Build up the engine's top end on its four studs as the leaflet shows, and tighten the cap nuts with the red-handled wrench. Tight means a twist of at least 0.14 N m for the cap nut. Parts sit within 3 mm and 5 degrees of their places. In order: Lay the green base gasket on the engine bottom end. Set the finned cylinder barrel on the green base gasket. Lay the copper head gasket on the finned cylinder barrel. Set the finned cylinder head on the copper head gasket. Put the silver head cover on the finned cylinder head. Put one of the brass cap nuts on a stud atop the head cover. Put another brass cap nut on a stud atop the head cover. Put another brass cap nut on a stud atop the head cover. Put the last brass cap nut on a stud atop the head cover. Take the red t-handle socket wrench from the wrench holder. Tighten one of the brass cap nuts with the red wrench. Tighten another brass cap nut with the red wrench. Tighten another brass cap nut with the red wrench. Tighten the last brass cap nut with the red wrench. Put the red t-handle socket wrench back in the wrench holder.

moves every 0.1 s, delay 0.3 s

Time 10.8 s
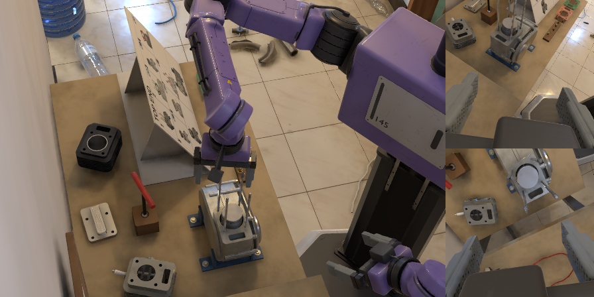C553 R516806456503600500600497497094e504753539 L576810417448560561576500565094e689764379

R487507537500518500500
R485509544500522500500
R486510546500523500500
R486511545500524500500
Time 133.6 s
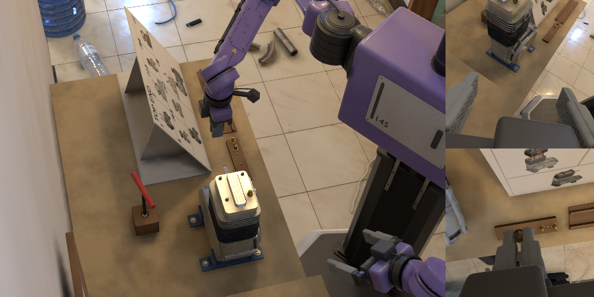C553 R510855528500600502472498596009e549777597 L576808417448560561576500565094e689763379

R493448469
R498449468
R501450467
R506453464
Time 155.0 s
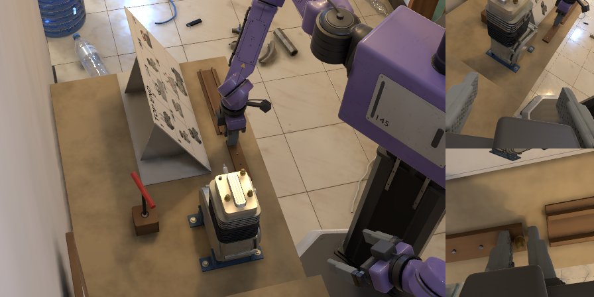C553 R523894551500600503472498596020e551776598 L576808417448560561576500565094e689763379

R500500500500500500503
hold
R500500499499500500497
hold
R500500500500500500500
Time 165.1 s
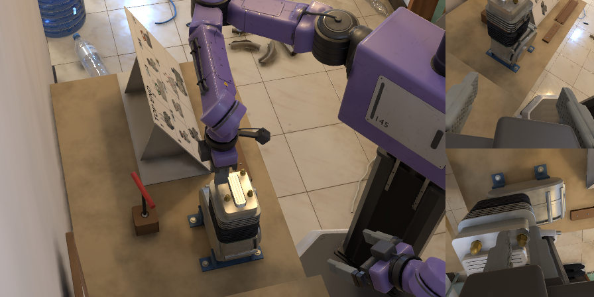C553 R513821471500600502473498596023e505771554 L576808417448560561576500565094e690764379

R473493508500516500500
R470500509500518500500
R470504508500520500500
R470505508500521500500
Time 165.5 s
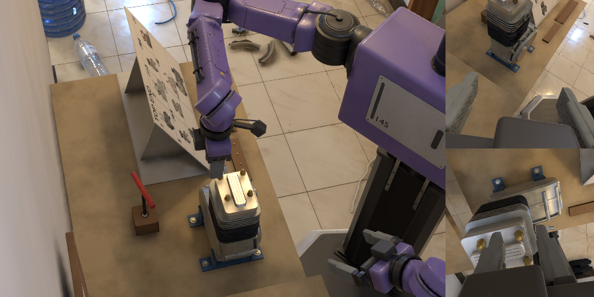C553 R508815473500600502484498599038e506769555 L577808417448560561576500565094e690764379

R470506507500521500500
R470507508500520500500
R472510508501520501500
R474514509501520501500
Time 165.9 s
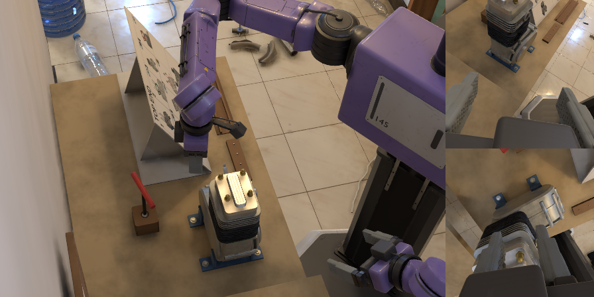C553 R498816475501600502507498600038e507770557 L576808417448560561576500565094e690764379

R476518509500521501500
R477520508500521500500
R478522508500521500500
R479523507500520500500
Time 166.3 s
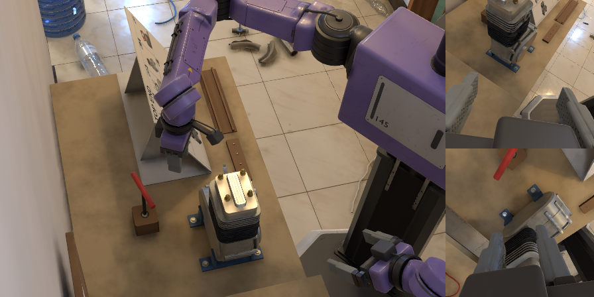C553 R489819477502600503531497595038e507770558 L576808417448560561576500565094e690764379

R479523507500520501500
R479523507500520501500e500508500
R478523507500520501500 Le500497500
R478523507500520500500e499508497
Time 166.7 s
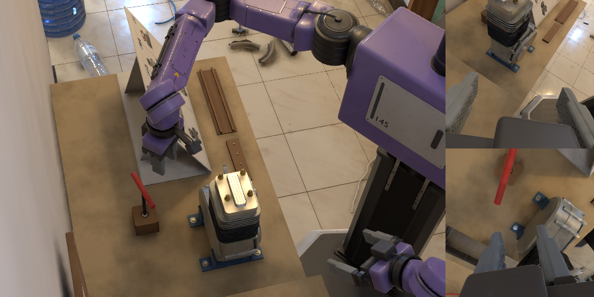C553 R481827480502600502553497585038e507772558 L576808417448560561576500565094e690764379

R479524505499519500500 Le500495500
R482529504499518500500
R486534502500516501500e499511494
R491540501500513501500
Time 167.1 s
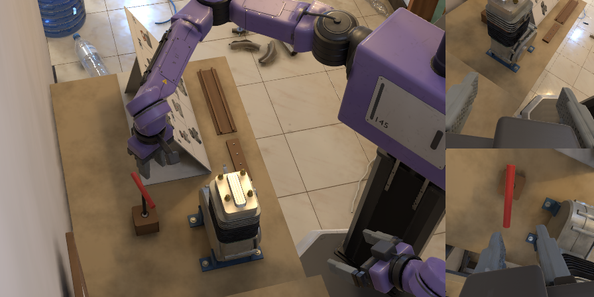C553 R474835481503600502571497570038e507774557 L576807417448560561576500565094e690763379

R495544500500510501500
R498545499500507501500
R499538499
R500528499500502500500
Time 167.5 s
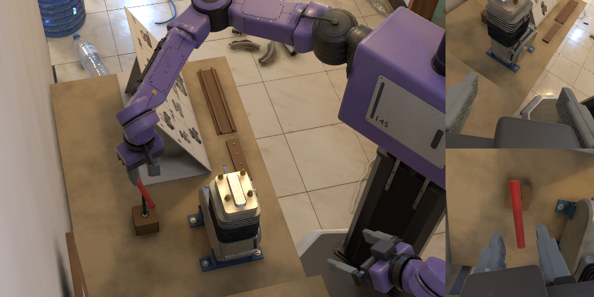C553 R469846482503600501583497556038e506778555 L576808417448560561576500565094e689762379

R500515500
R501506500
hold
hold
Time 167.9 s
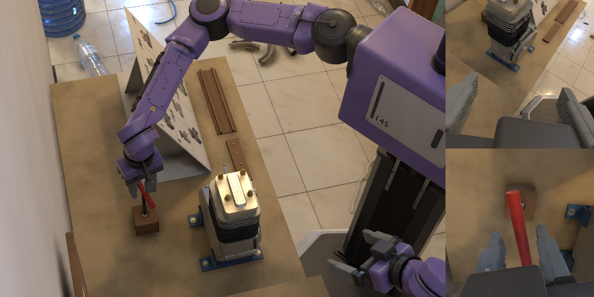C553 R469859482503600501586497552038e506781552 L576808417448560561576500565094e689762379

hold
R500501501498501500500
R501501501498501500495
R501501501498501500500
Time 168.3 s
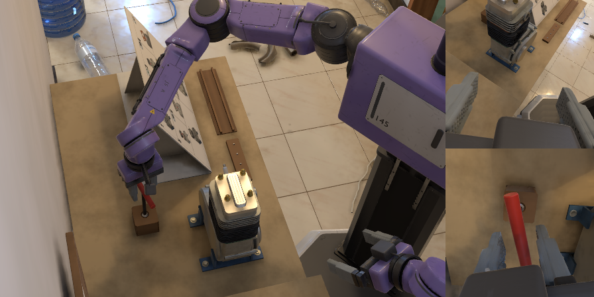C553 R469860482503600501586497552038e506781552 L576808417448560561576500565094e689762379

R501500501499500500495
R500500500499500500495
R500500500500500500495
R500500500500500500495
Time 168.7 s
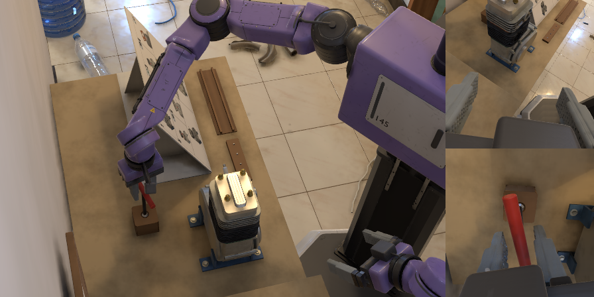C553 R469860482503600499586498551031e506781553 L576808417448560561576500565094e689762379

R500500500500500500495
R500499500500500500495
R500499500500500500495
R500499500500500500495
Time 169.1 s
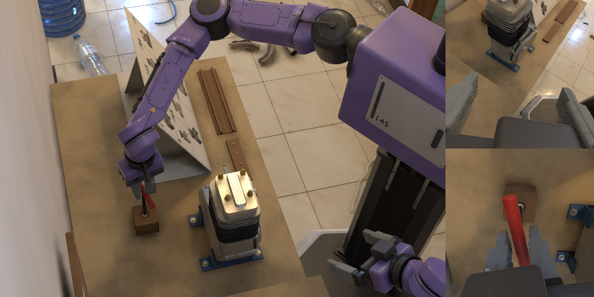C553 R469860482503600499586498551021e506781553 L576808417448560561576500565094e689762379

R500500500500500500495
hold
R500500500500500500496
hold
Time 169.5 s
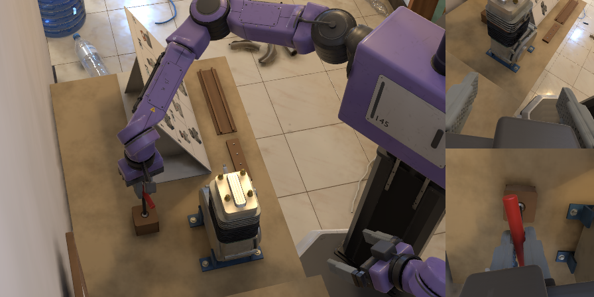C553 R469860482503600499586498551013e506781553 L576808417448560561576500565094e689762379

hold
R500498500
R501495500500500500505
R501490501
R501485500
R500481500
R500478500
R499473500
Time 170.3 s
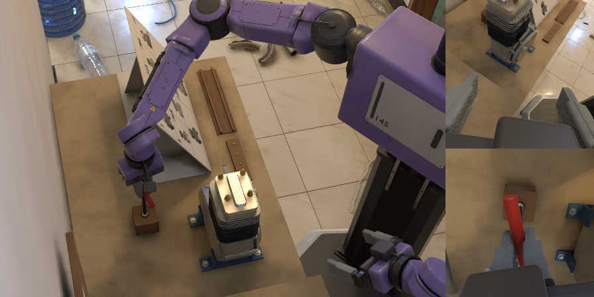C553 R469858482503600499586498551013e506780554 L576808417448560561576500565094e689762379

R500468501
R500462500500498500500
R501457499500495500500
R501452498501491500500
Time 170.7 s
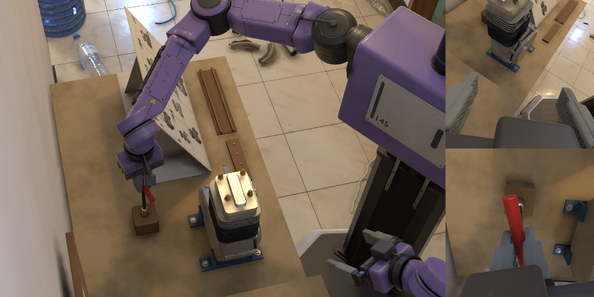C553 R469850482503600499586498551013e507777556 L576808417448560561576500565094e689762379

R501449498501488500500
R502447497501485500500
R504446497501484500500
R506445496501483500500e498492495
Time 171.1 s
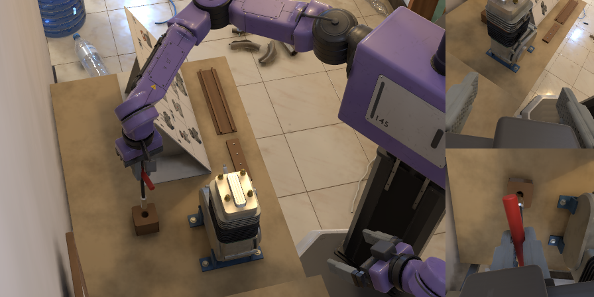C553 R469836482503600499583498556013e507774557 L576808417448560561576500565094e689762379

R508445494501483500500
R511448493501482500500
R514451492501481500500
R518456491500480500500
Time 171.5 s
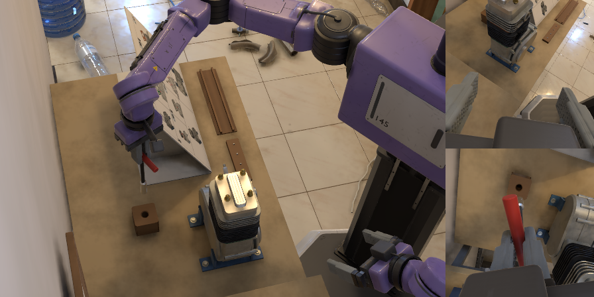C553 R471818481502600501571498571013e506770556 L576808417448560561576500565094e689763379

R521459490500479500500
R524462489500479500500
R525464489500479500500
R526465489500479500500
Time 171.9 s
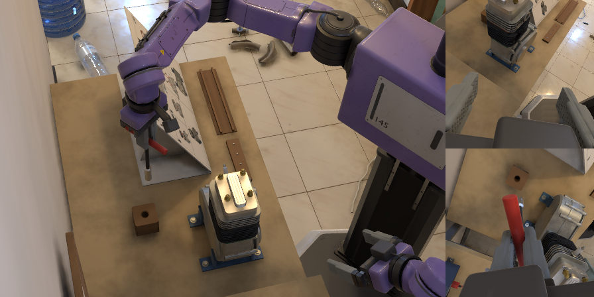C553 R475802479502600501553498584013e505766553 L576808417448560561576500565094e690763379

R527466489500479500500
R528469490500479500500
R531472489500479500500
R534478489500479500500
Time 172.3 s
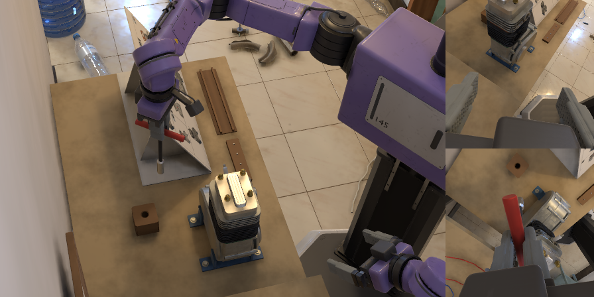C553 R483790476501600502531498595013e505762551 L576808417448560561576500565094e689763379

R538483487501479499500e499485492
R539487487501479499500
R539488487500479500500
R539491487500479500500e500488490
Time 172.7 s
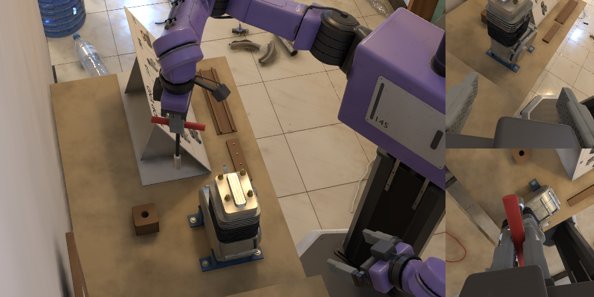C553 R494781472500600502507498600013e505758548 L576808417448560561576500565094e689763379

R540493486500480500500
R542498485500480499500
R544502485500480499500
R546506486500480499500
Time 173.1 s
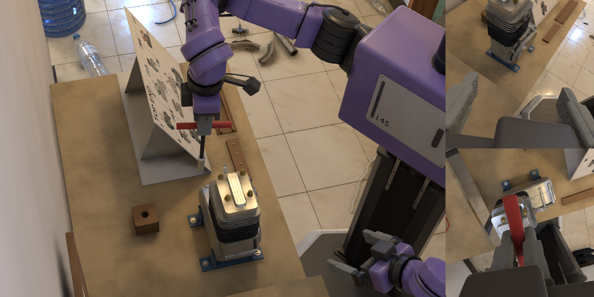C553 R507777468500600503482497598013e505753544 L576808417448560561576500565094e689762379

R545508487500481500500
R537508489499485500500
R527506492500489500500
R515503495
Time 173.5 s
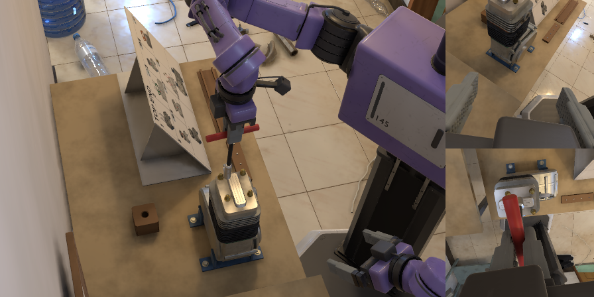C553 R522778464500600503460497591013e504752538 L576808417448560561576500565094e689762379

hold
hold
hold
R500501501499499500500
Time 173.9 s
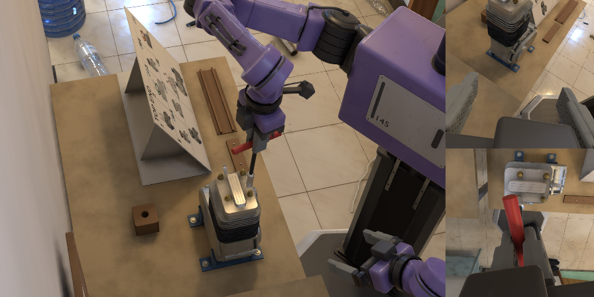C553 R530780461499600503449497586013e503751535 L577808417448560561576500565094e689762379

R500502501500497500500
R500504501500494500500
R501506500500491500500
R502507500500489500500
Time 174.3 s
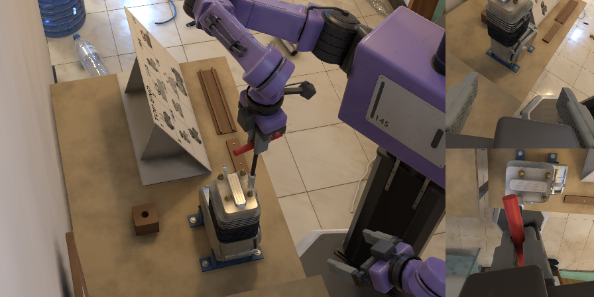C553 R530780461499600502448498585013e503752535 L576808417448560561576500565094e689762379

R502508501500488500500
R501507501500488500500
R501506501500489500500
R500505501500491500500
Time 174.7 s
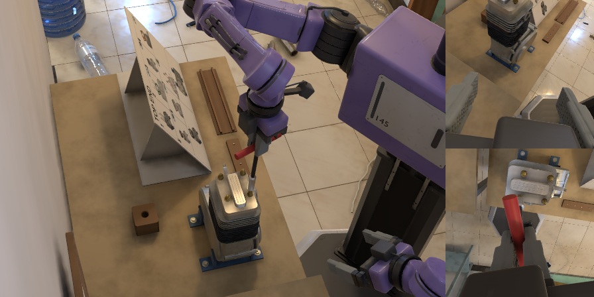C553 R531783461499600503438497578013e503752535 L576808417448560561576500565094e689762379

R500503500500494500500
R500502500
hold
R500500500500499500500
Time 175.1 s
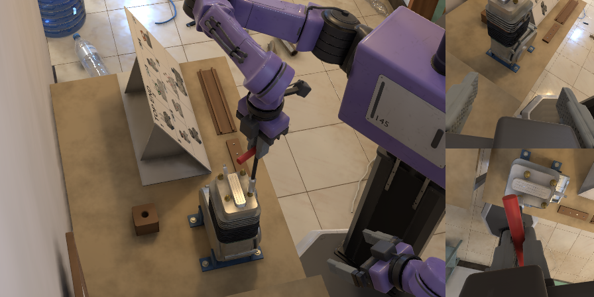C553 R531785461499600502430497571013e503753536 L576808417448560561576500565094e689762379

hold
hold
hold
R501500500500500500507
